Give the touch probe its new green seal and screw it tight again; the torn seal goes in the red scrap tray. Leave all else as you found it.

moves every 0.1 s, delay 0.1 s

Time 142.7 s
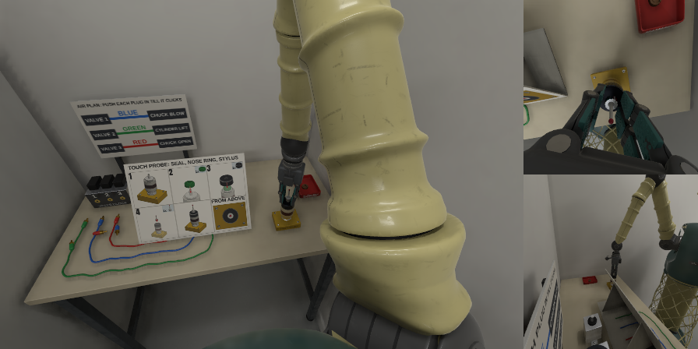C540 R526649394500600500598500479028e517480348 E460540

R500500499501449500500
R500499499500450500500
R499499499500449500500
R499500500500449500500e523500504
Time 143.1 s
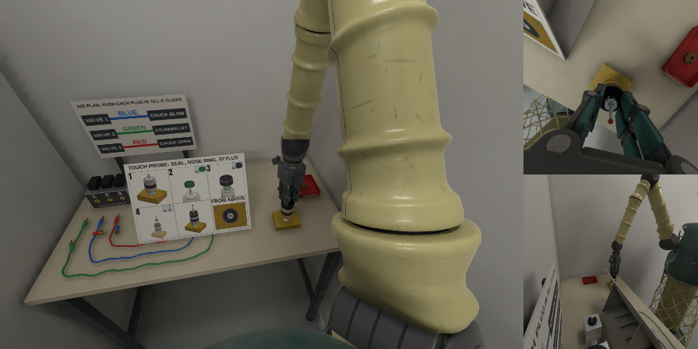C540 R526649394500600500584500554028e530479349 E460540

R500500500500449500500
R500500500500448500500
R500500499501448500500
R500499500501452500471
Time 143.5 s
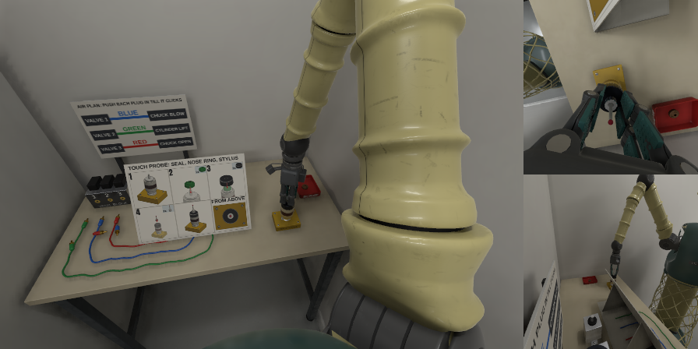C540 R526650394500600499522500598028e542480351 E460540

R500499500500470500500
R499499500500488500500
hold
R499500500500503500500
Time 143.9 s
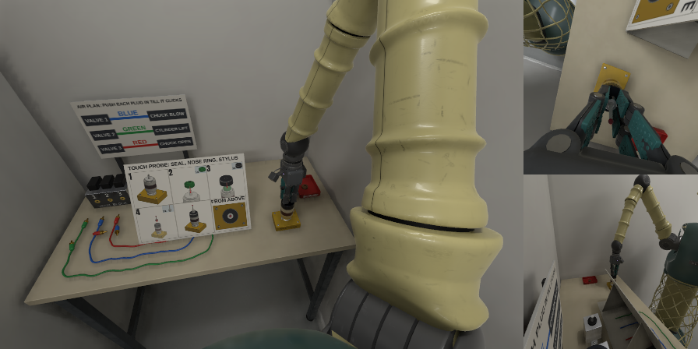C540 R526650394500600500474500597016e549481352 E460540

R499500500500522500500
R499500499500542500500
R499500499500552500500
R499500499500553500500
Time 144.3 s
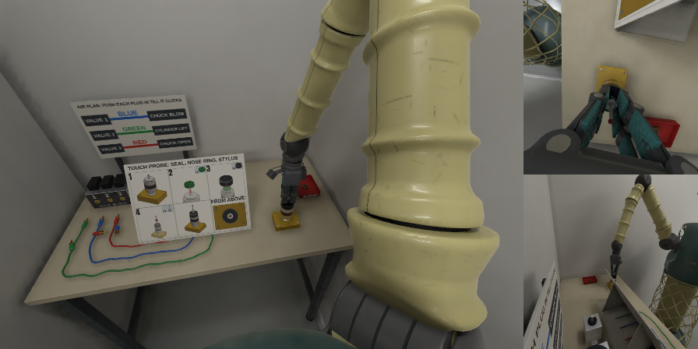C540 R526650394500600500505500600015e544480351 E460540

R499500499499552500500
R499500499499553500500
R499500499499553500500
R499500499499552500500
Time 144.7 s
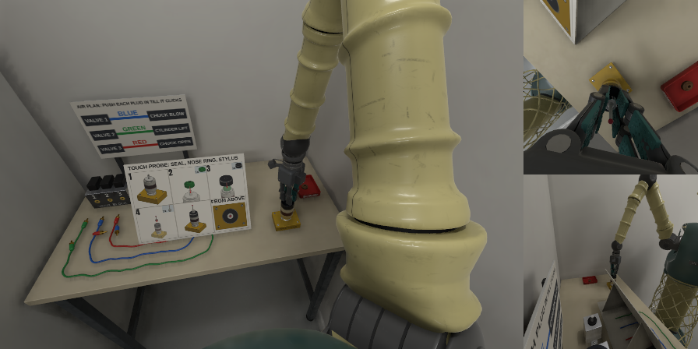C540 R526650394500600500575500566015e532480350 E460540

R499500499499552500500e467502496
R499500499499551500500
R499500499499551500500
R499500499499552500500
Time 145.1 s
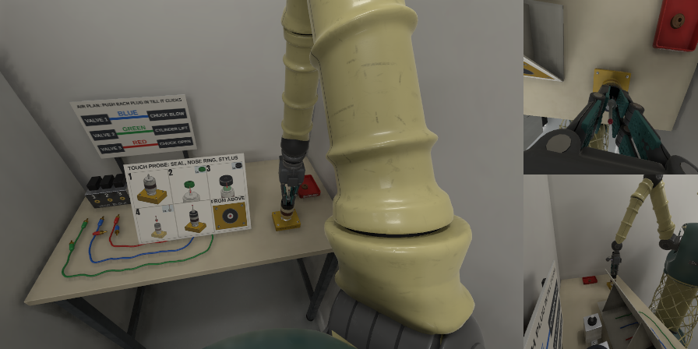C540 R526650394500600500600500493015e519480348 E460540

R499500499499552500500
R499500499499552500500
R499500499499552500500
R499500499499551500500
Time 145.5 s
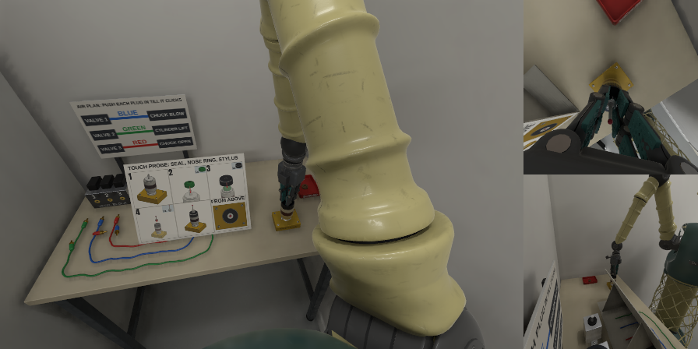C540 R526650394499600500565501424015e505483346 E460540

R499500499499551500500
R499500499499551499500
R499500499499552500500
R499500499499552500500e455524494
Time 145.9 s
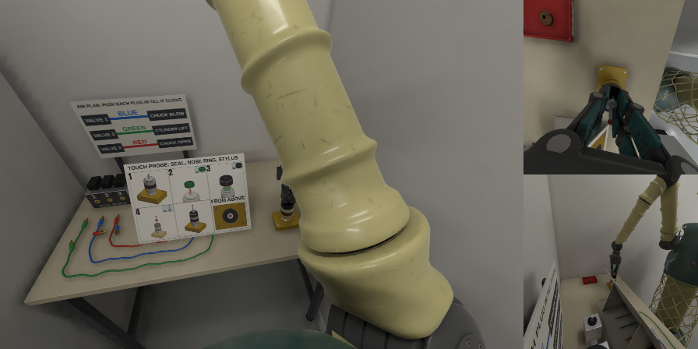C540 R526650393500600501493501400015e488489343 E460540

R499501499499551500500
R499501500499551500500
R499501500499552500500e466525494
R499501499499552500500
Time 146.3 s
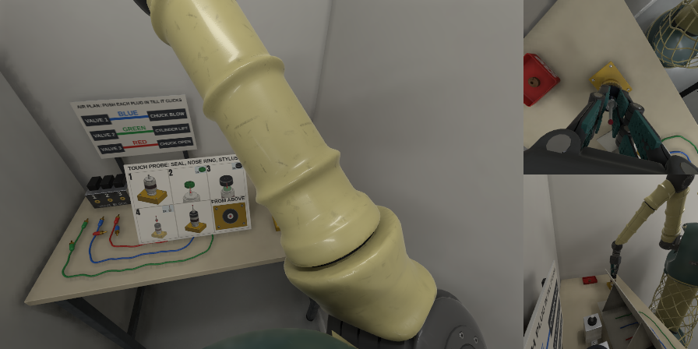C540 R526650394500600501424500435015e471498341 E460540

R499501499499551500500
R499501499499548500500e478520497
R499501499499530500500
hold
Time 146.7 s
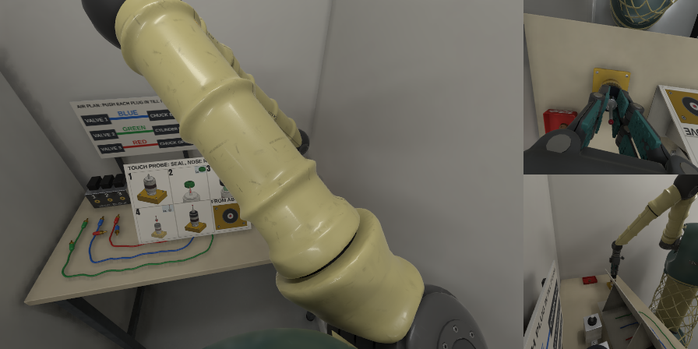C540 R526650393500600501400500505015e459507338 E460540

hold
hold
R500500500500500500500
hold
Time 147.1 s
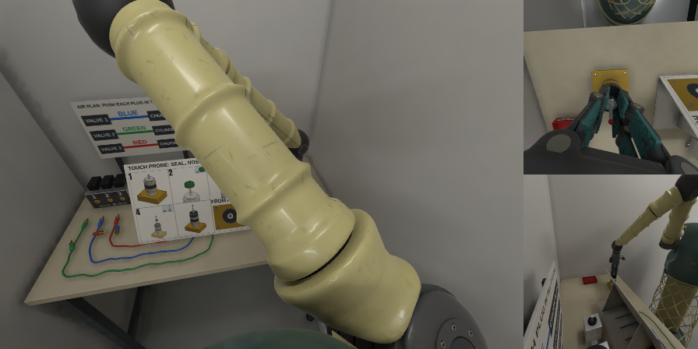C540 R526650394500600500401500515015e458509338 E460540

hold
hold
R500500500500500500500
hold
hold
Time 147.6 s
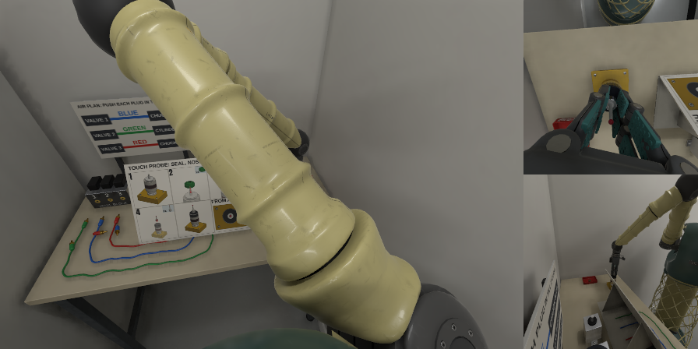C540 R526650394500600501401500517015e458509338 E460540

hold
R499500500500497500514
R499500500499492500500
R500500499499475500500
R500500499500458500500e518485504
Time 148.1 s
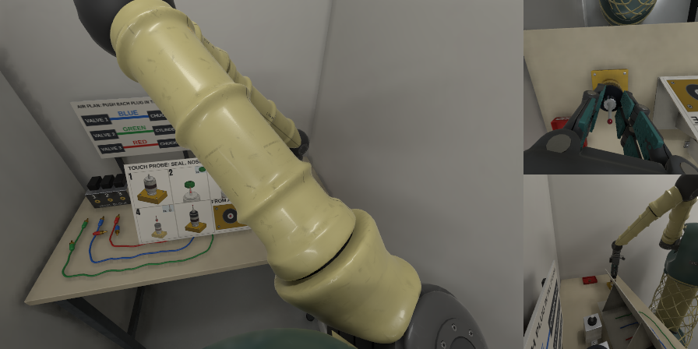C540 R526650394500600500401500512030e459508339 E460540

R500500499501450500500
R500499499500449500500e525480505
R500499500500448500500
R500500500500448500500e531480506
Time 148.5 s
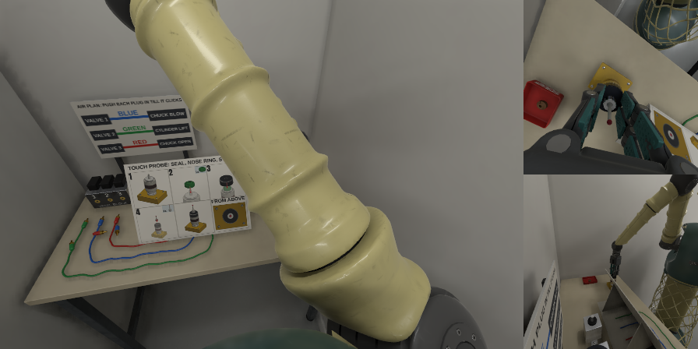C540 R526650393500600500416500445030e468500341 E460540

R500499500500448500500
R500499499500448500500
R500499499500449500500e539480507
R500500500500448500500
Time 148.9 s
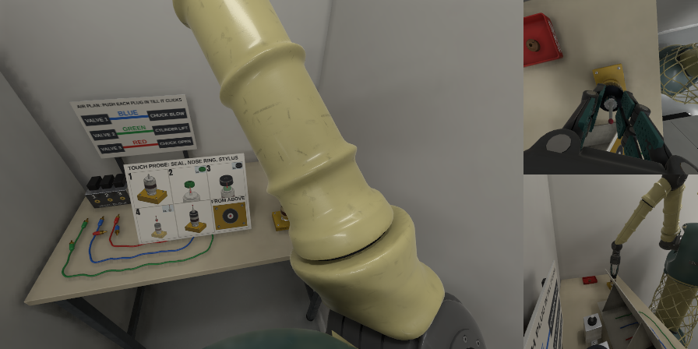C540 R526650394500600500479500402030e483491343 E460540

R500500500500448500500e540484506
R500499500500449500500
R500499499500449501500
R499499499501449501500
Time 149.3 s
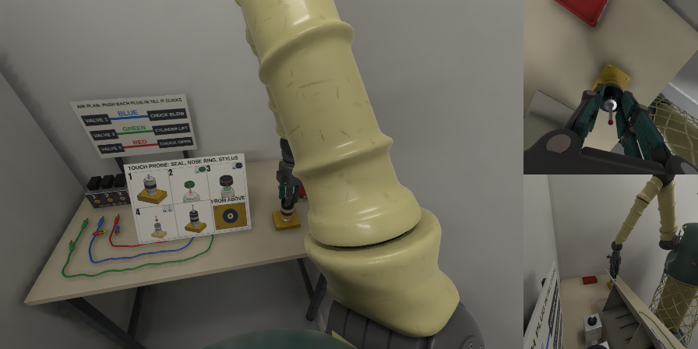C540 R526650394500600500555499416030e500484346 E460540

R500500500501449500500
R500500500500449500500
R499500500500449500500e525497504
R499499500500449500500
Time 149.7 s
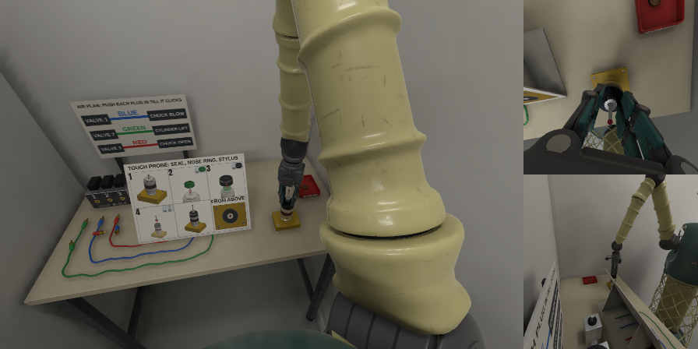C540 R526650394500600500598500479030e517481348 E460540

R500499499500449500500
R500499499501449500500
R500500500501449500500
R500500500500449500500
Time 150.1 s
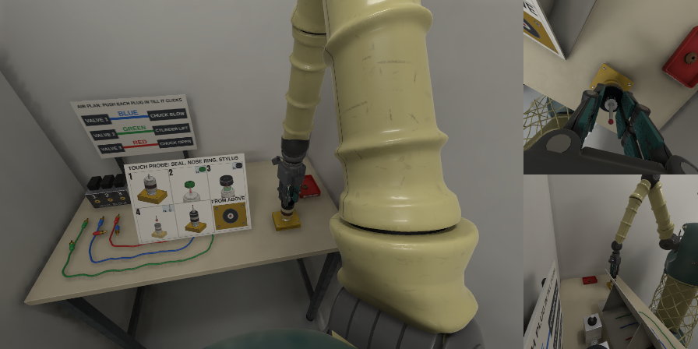C540 R526650394500600500584500554030e528480349 E460540

R500499500500449500500
R500500499500450500500
R500500499500449500500
R499499500501453500470
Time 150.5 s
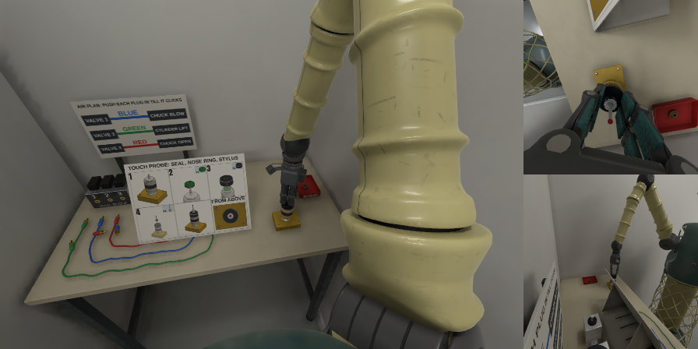C540 R526650394500600500522500598030e540480351 E460540

R500499500501469500500
R500500499500488500500
R499500499500497500500
R499500500500504500500
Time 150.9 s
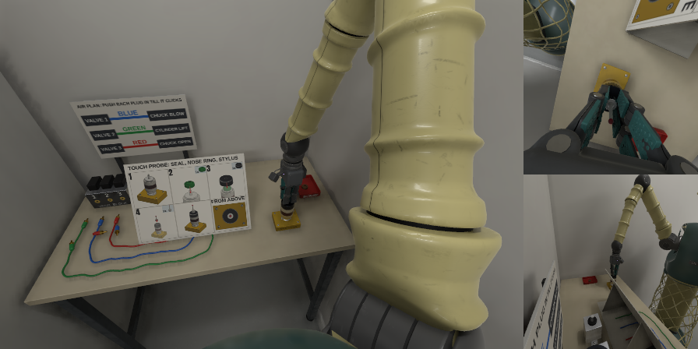C540 R526650394500600500474500597016e548481352 E460540

R499500500500523500500
R499500499500542500500
R499500499500550500500
R499500499499552500500
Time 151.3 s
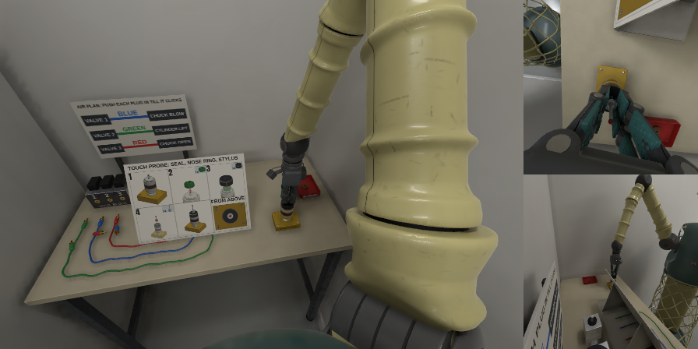C540 R526650394500600500506500600016e543480351 E460540

R500500499499553500500
R499500499499553500500
R499500499499552500500
R499500499499551500500
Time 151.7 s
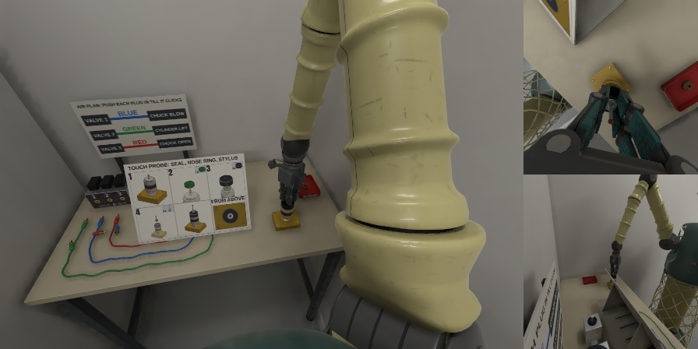C540 R526650394500600500575500566016e531480350 E460540

R499500499499551500500
R499500499499552500500e466504496
R499500499499552500500
R499500499499552500500
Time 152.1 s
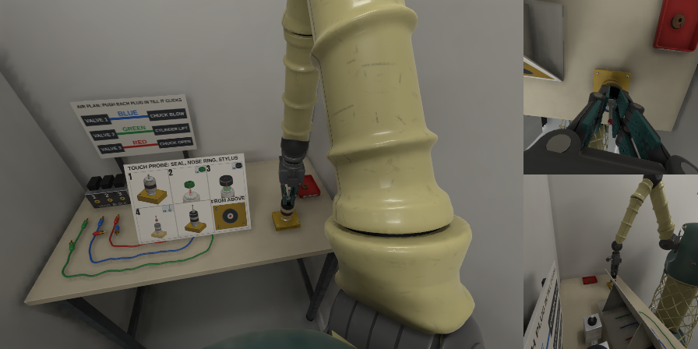C540 R526650394500600500600500493016e519480348 E460540

R499500499499552500500
R499500499499551500500
R499500499499552500500
R499500499499551500500
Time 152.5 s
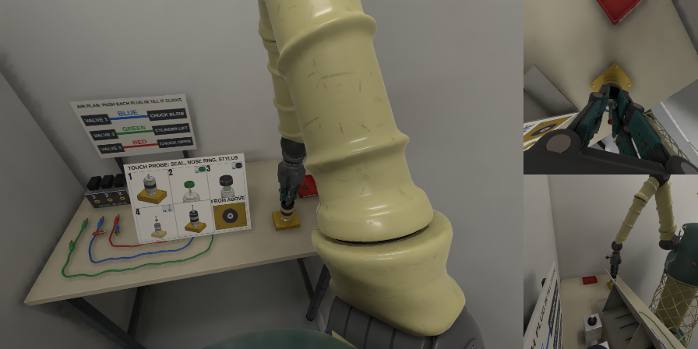C540 R526650394499600500565501424015e504483346 E460540

R499500499499552500500
R499500499499551500500
R499500499499552500500e452523493
R499500499499552500500
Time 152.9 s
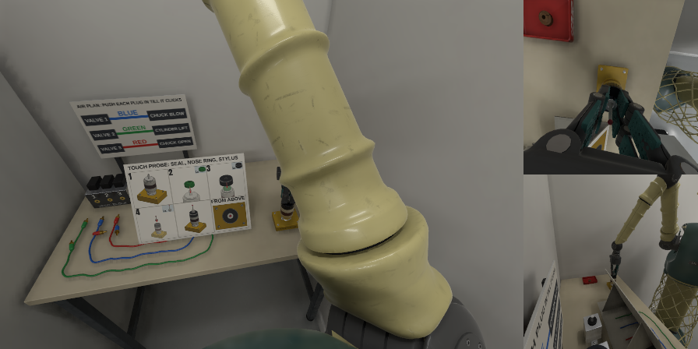C540 R526650394499600501493501400015e487489344 E460540

R499500500499552499500
R499500500499552500500
R499500500499551500500e468524495
R499500499499551500500
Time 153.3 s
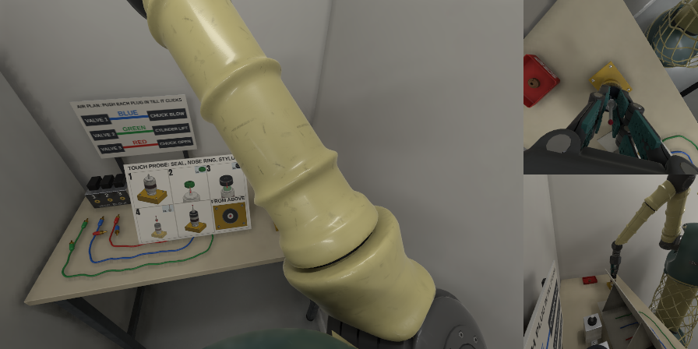C540 R526650394500600501424500435015e470499341 E460540

R499501499499551500500e475522496
R499501499499548500500
R499501499500530500500
hold
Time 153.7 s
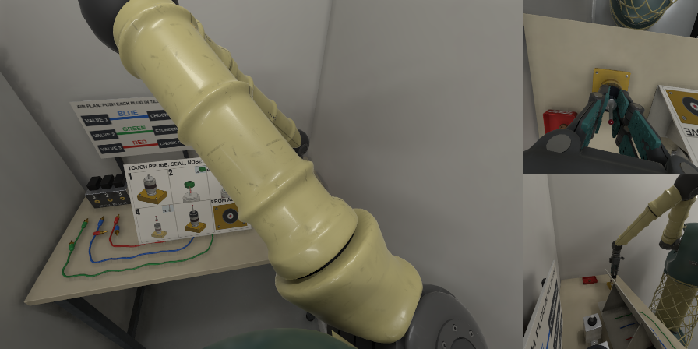C540 R526650393500600500400500506015e459508339 E460540

hold
hold
R499500500500500500500
hold
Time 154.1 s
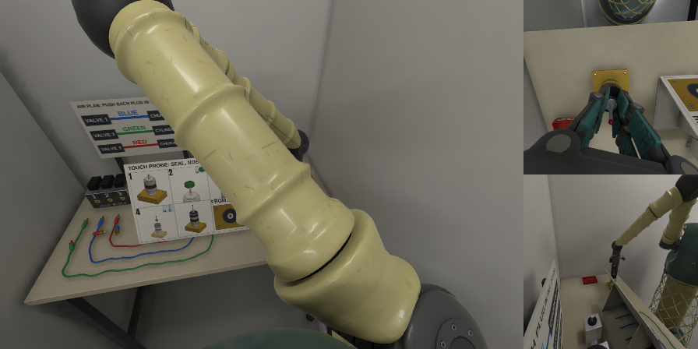C540 R526650394500600501401500515015e458509338 E460540

hold
hold
R499500500500498500515
R499500500499493500513
R499500499500475500500
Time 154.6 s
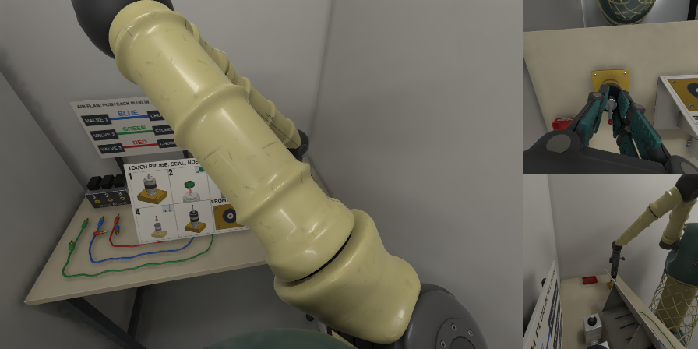C540 R526650394500600500401500514025e458509338 E460540

R500500499500457500500e519484504
R501499499500449500500
R501499500500448500500e525480506
R500499500500448500500
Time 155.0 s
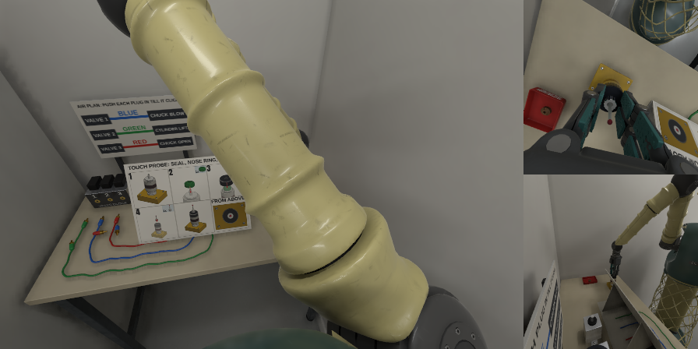C540 R526650394500600500411500454029e465503340 E460540

R500500500500448500500
R500500499500449500500e533480506
R500499499500449500500
R499499499500449500500
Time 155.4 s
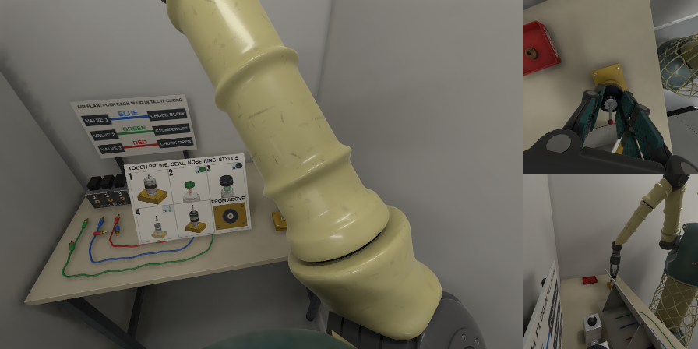C540 R526650393500600500470500405029e478494343 E460540

R500499500500448500500
R500500500500448500500e541484506
R500500500500449501500
R500499500500448500500e538488505
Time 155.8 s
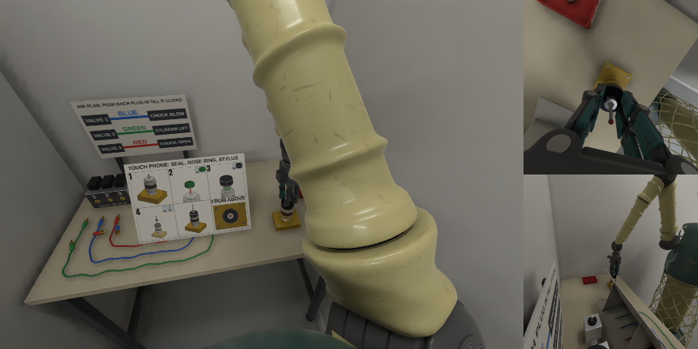C540 R526650394500600500546500411029e496486345 E460540

R500499500501448500500
R499499499500449500500
R500500499500449500500
R500500500500449500500
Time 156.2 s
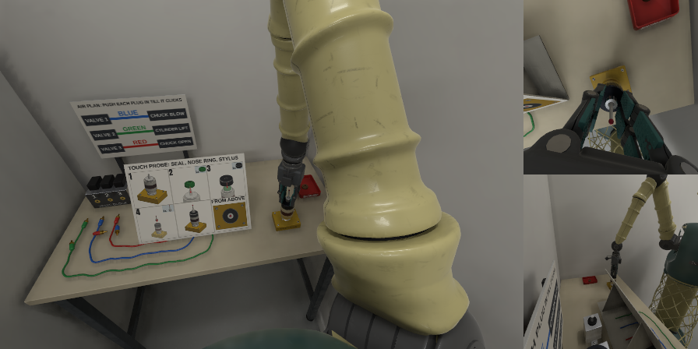C540 R526650394500600500595500470029e512481348 E460540

R500500500500449500500e527497504
R499499500500450500500
R499499499500449500500
R500499499501449500500
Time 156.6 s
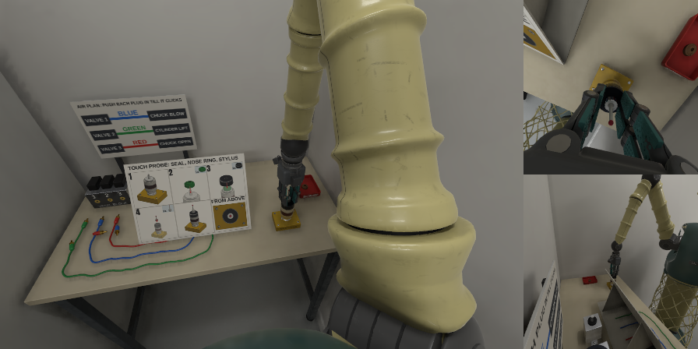C540 R526650394500600500589500545029e525480349 E460540

R500500499500449501500
R500500500500450500500
R500500500501449500500
R499500499500449500500e525502503
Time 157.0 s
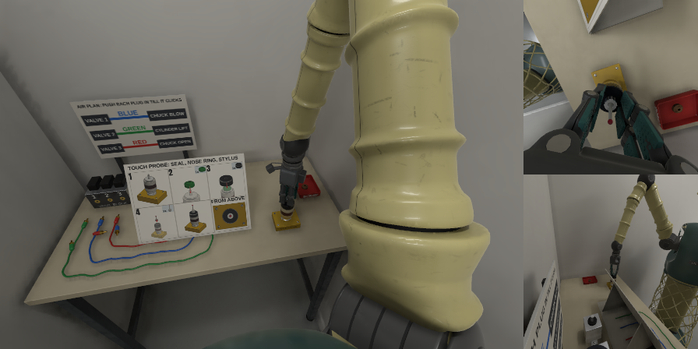C540 R526650394500600500531500595029e537480351 E460540

R500499499500453500471
R500499500500469500500
R500500500500487500500
hold
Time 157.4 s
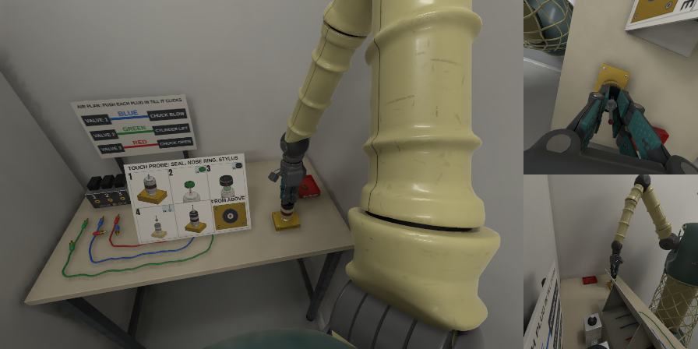C540 R526650394500600500475500597016e547481352 E460540

R499500500500504500500
R499500500500523500500
R499500500500542500500
R499500499500551500500
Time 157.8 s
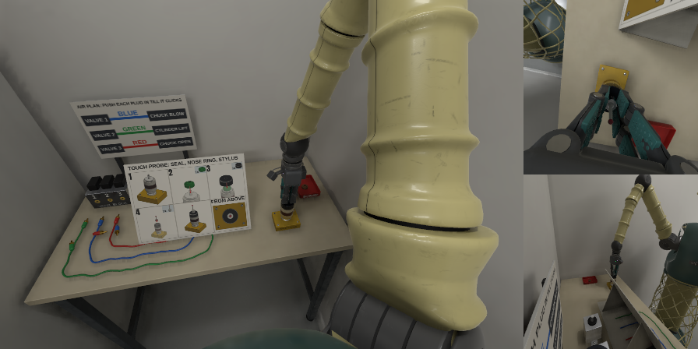C540 R526650394500600500496500600016e545481352 E460540

R499500499500553500500
R499500499500552499500
R499500499499551499500
R499500499499552500500
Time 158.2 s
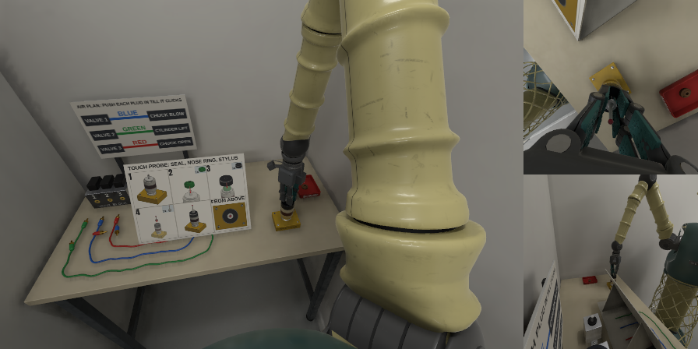C540 R526650394500600500568500573016e533480350 E460540

R499500499500552500500
R499500499499552500500
R499500499499552500500e467504497
R499500499499551500500
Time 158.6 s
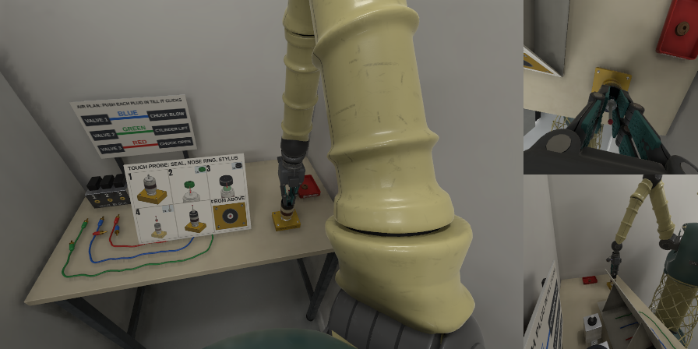C540 R526650394500600500600500502016e522480349 E460540

R499500499499551500500
R499500499499552500500
R499500499499552500500
R499500499500552500500
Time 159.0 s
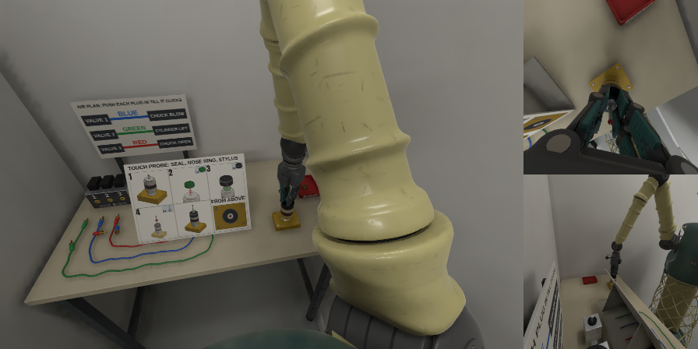C540 R526650394500600500572500431016e507483347 E460540

R499500499500551500500
R499500499499551500500e454518493
R499500499499552500500
R499500499499551500500
